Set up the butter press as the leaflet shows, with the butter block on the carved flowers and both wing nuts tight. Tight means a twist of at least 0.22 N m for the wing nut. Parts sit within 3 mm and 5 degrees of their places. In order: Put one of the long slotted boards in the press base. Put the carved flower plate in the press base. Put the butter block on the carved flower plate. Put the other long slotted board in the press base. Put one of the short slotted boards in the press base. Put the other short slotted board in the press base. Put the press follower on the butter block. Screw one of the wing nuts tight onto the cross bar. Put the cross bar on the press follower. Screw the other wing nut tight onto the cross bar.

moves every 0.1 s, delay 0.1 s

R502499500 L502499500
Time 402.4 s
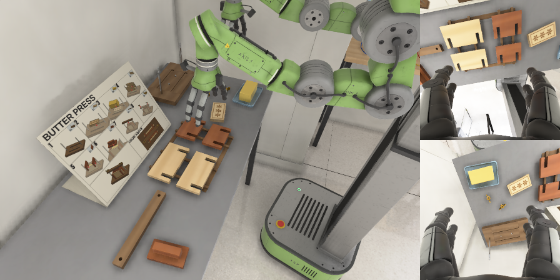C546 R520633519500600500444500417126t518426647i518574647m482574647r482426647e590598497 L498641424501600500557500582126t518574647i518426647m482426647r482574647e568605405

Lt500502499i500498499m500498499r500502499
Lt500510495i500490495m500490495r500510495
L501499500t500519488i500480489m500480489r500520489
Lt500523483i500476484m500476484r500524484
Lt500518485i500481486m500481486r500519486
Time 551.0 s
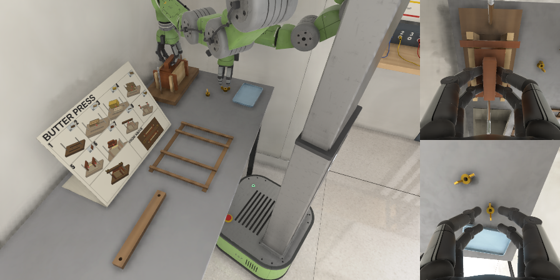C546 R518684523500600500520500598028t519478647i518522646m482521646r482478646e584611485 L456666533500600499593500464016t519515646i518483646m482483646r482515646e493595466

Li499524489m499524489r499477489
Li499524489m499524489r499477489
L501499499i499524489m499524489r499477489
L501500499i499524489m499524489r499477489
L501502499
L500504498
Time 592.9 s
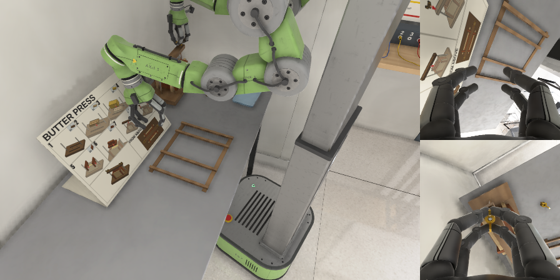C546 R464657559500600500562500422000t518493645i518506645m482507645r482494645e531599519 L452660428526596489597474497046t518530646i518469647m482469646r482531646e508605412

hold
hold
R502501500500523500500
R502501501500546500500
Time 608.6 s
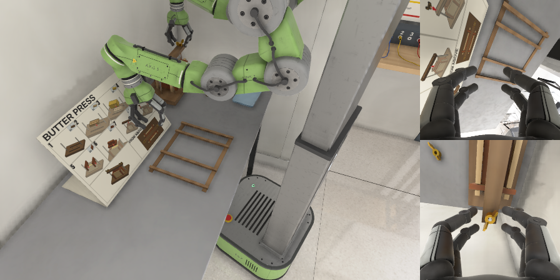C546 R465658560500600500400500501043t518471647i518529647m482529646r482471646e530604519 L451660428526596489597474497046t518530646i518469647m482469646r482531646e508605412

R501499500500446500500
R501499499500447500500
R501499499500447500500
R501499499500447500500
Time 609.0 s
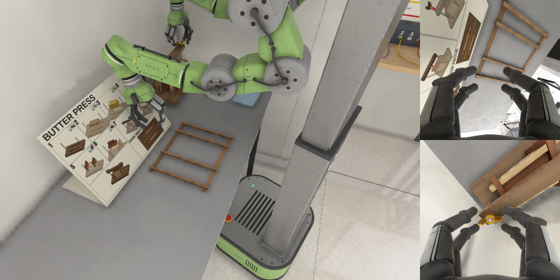C546 R464658560500600500429500430043t518471647i518529647m482529646r482471646e530603519 L452660428526596489597474497046t518530646i518469647m482469646r482531646e508605412

R502499500500446500500
R502499500500446500500
R502499500500446500500
R501499500500447500500
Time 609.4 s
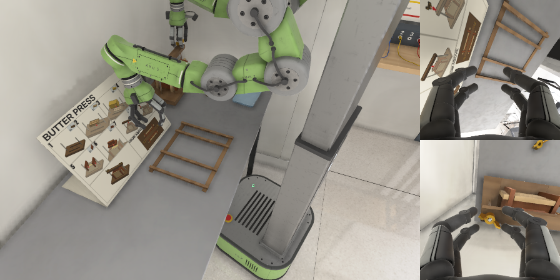C546 R464658559500600500500500400043t518471647i518529647m482529646r482471646e531601519 L452660428526596489597474497046t518530646i518469647m482469646r482531646e508605412

R501499500500447500500
R502499499500447500500
R502499499500458500500
R502499499500479500500
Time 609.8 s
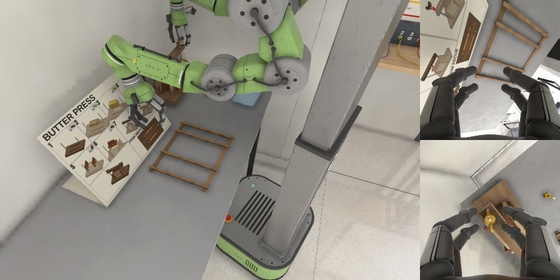C546 R465658559501600500569499428043t518471647i518529647m482529646r482471646e531600519 L451660428526596489597474497046t518530646i518469647m482469646r482531646e508605412

R501499500e499493501 Le499501501
hold
hold
hold
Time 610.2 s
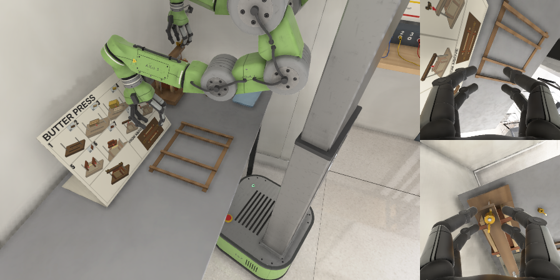C546 R465658559501600500577499436043t518471647i518529647m482529646r482471646e531598519 L452660428526596489597474497046t518530646i518469647m482469646r482531646e508605412

Rt500505500i500495500m500496500r500504500
hold
Rt500505500i500495500r500504500
Rt500505500i500495500m500496501r500504500
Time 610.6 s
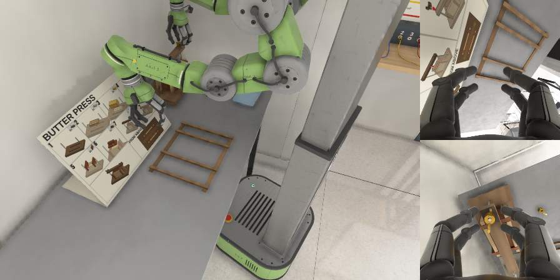C546 R465658559501600500576500435035t518475647i518525647m482526646r482474646e531598519 L452660428526596489597474497046t518530646i518469647m482469646r482531646e508605412

Rt500505500i500495500r500504500
Rt500505500i500495500m500496500r500504500
Rt500505500i500495500m500494500r500504500
Rt500505500i500495500r500504500
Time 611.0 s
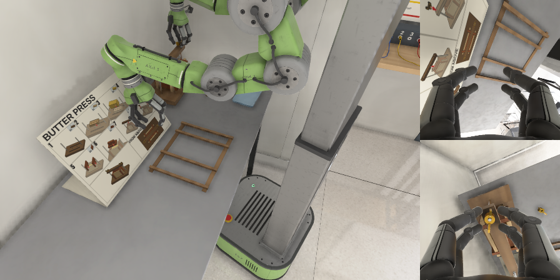C546 R465658559501600500576500435023t518481647i518520647m482523647r482478646e531598519 L452660428526596489597474497046t518530646i518469647m482469646r482531646e508605412

Rt500505500i500495500m500495500r500504500
Rt500505500i500495500m500495500r500504500
Rt500505500i500495500m500495500r500504500
Rt500505500i500495500m500495500r500504500
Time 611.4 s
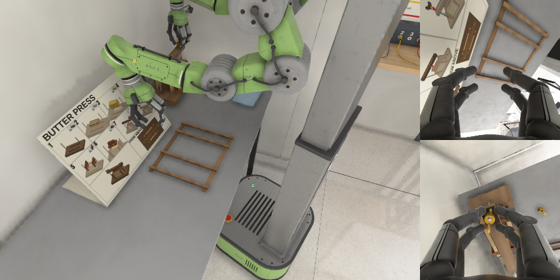C546 R465658559501600500576500435011t518487647i518514647m482516647r482483646e531598519 L452660428526596489597474497046t518530646i518469647m482469646r482531646e508605412

Rt500505500i500495500m500495500r500504500
Rt500505500i500495500m500495500r500504500
Rt500505500i500499500m500494500r500504500
Rt500501500m500494500r500504501
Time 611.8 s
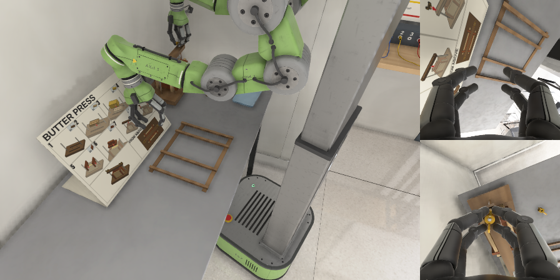C546 R465658559501600500576500435002t518493647i518510647m482511647r482488646e531598519 L452660428526596489597474497046t518530646i518469647m482469646r482531646e508605412

Rt500500499m500494499r500505500
Rt500503499i500496499m500498499r500501499
Rt500515493i500479490m500483491r500518491
Rt500526485i500464478m500468478r500533479
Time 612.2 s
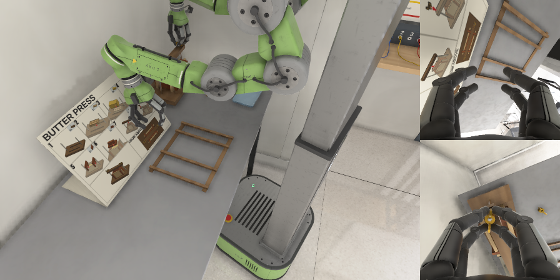C546 R465658559501600500576500435000t518494647i518509647m482506646r482490646e531598519 L451660428526596489597474497046t518530646i518469647m482469646r482531646e508605412

Rt500533477i500456466m500459467r500542468
Ri500457467m500461469r500541469
R502498499500504500500t500531478
R502499499500511500500r500540470
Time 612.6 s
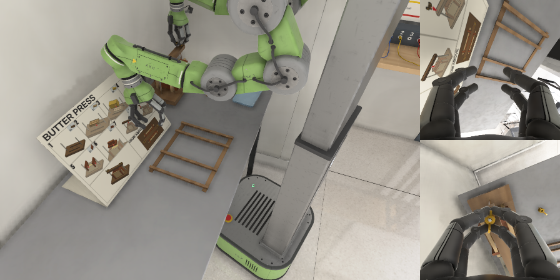C546 R465658559501600500575499434000t518495646i518508646m482505645r482492645e531598519 L451660428526596489597474497046t518530646i518469647m482469646r482531646e508605411

R501499499500523501500
R501499499500537501500
R501499499500546500500
R502499499500549500500
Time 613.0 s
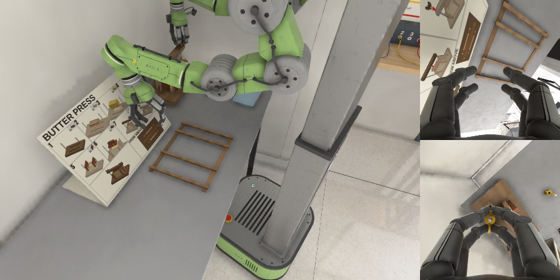C546 R464658559501600500536500407000t518495646i518508646m482505645r482492645e530600519 L452660428525596489597474497046t518530646i518469647m482469646r482531646e508605412

R502499499500549500500
R502499499500549500500
R502499499500539501500
R502499499500519501500
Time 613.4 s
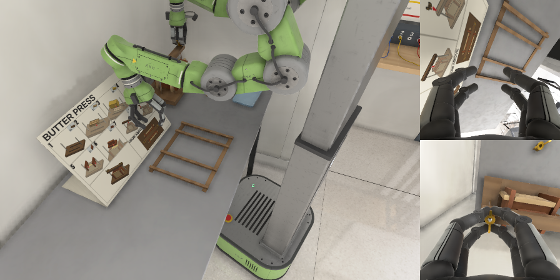C546 R464658559500600500470500405000t518495646i518508646m482505645r482492645e531601519 L451660428526596489597474497046t518530646i518469647m482469646r482531646e508605411

R502499499500505500500
hold
hold
R501499499500522500500
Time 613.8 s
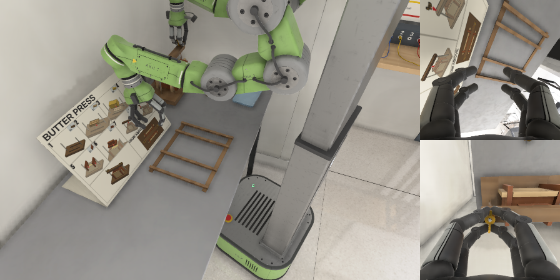C546 R464658559501600500465500406000t518495646i518508646m482505645r482492645e531601519 L451660428526596489597474497046t518530646i518469647m482469646r482531646e508605411

R501499499500545500500
R501498499500554501500
R501498500500555501500
R502498500500555500500
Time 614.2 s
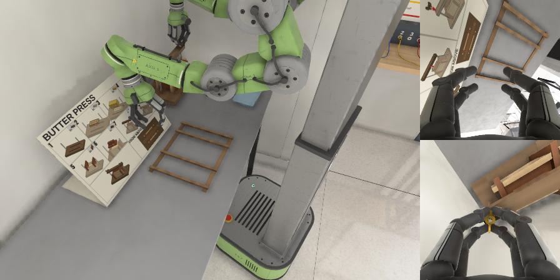C546 R464658560500600499412499452000t518495646i518508646m482505645r482492645e531603519 L452660428526596489597474497046t518530646i518469647m482469646r482531646e508605412

R502498500501552500500
R502498499501533500500
R502498499500513500500
hold
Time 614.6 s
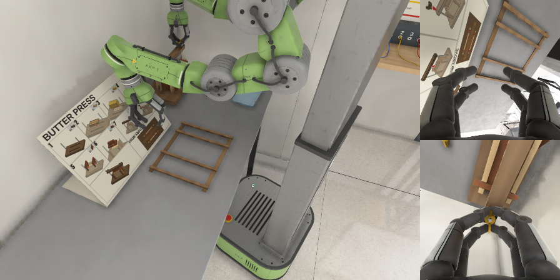C546 R465658560500600500400500500000t518495646i518508646m482505645r482492645e530603519 L451660428526596489597474497046t518530646i518469647m482469646r482531646e508605411

hold
R502498499501520500500
R502498499501541500500
R502498499500550500500
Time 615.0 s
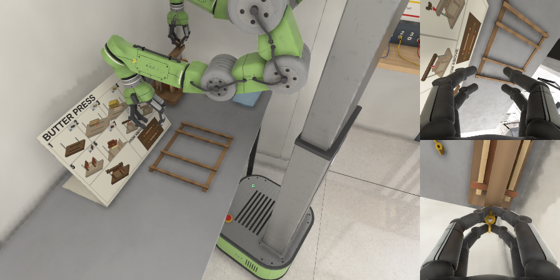C546 R465658560500600500404500528000t518495646i518508646m482505645r482492645e530604519 L451660428526596489597474497046t518530646i518469647m482469646r482531646e508605411

R502498499500551500500
R502498499500551500500
R502498500501548500500
R502498500501531500500
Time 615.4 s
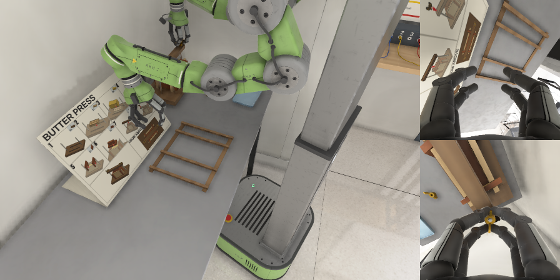C546 R465658560500600500447500585000t518495646i518508646m482505645r482492645e530604519 L451660428526596489597474497046t518530646i518469647m482469646r482531646e508605411

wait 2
R502498500500500500500
Rt500524485i500465477m500469479r500532479
Rt500509496i500487494m500488495r500512495
Rt500499500i500500501m500501500r500499500
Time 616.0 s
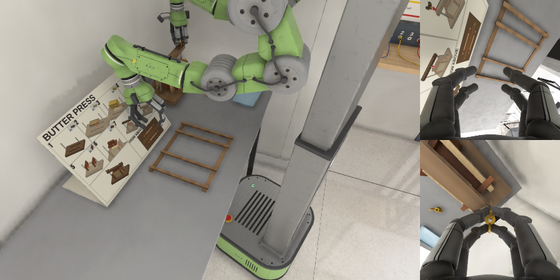C546 R465658560500600500456500590000t519495646i518509647m482505646r482491646e530605519 L451660428526596489597474497046t518530646i518469647m482469646r482531646e508605411

Rt500499500i500501500
Rt500499499i500501499m500501499r500499499
R502499499t500499499i500502499m500501499r500499499
Rt500494500i500505500m500505500r500495500
Rt500487500i500511499m500513500r500488500
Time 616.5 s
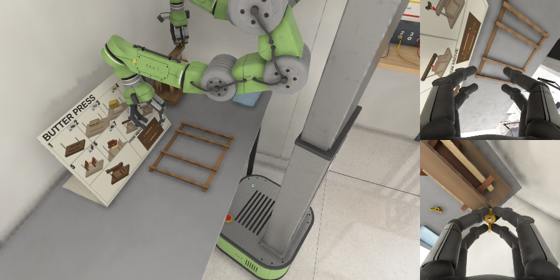C546 R465658560500600500456500590006t519491646i518512647m482509646r482488646e530605519 L452660428526596489597474497046t518530646i518469647m482469646r482531646e508605412

Rt500483501i500515500m500517501r500484501
Rt500484500i500515500m500517501r500484501
Ri500509500r500490500
Rm500506500r500496500
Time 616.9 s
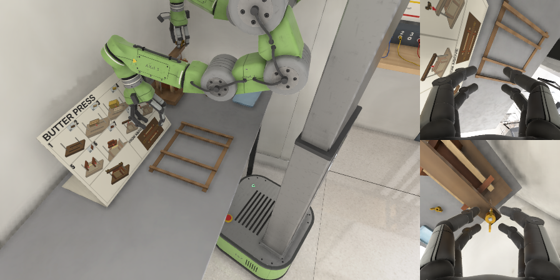C546 R465658560500600500456500590040t519472647i518528647m482527647r482471647e530604519 L452660428526596489597474497046t518530646i518469647m482469646r482531646e508605412

hold
hold
R501499500500496500500
R501499500500478500500
R502499499500457500500
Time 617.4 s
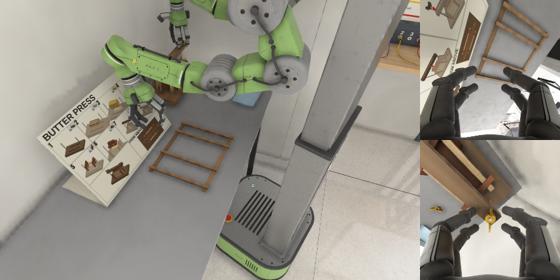C546 R465658560500600500451500587043t519471646i518529646m482529647r482470646e530604519 L452660428526596489597474497046t518530646i518469647m482469646r482531646e508605412

R502500499500447500500
R501499499500445500500
R501499500500445500500
R501499500500445500500
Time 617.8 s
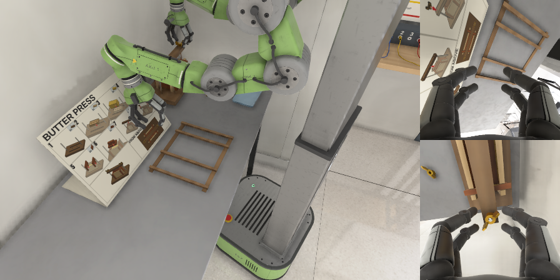C546 R465658560500600500404500529043t519471646i518529646m482529647r482470646e530604519 L452660428526596489597474497046t518530646i518469647m482469646r482531646e508605412

R502500500499445500500
R501500499499444500500
R501499500500445500500
R501498499501445500500
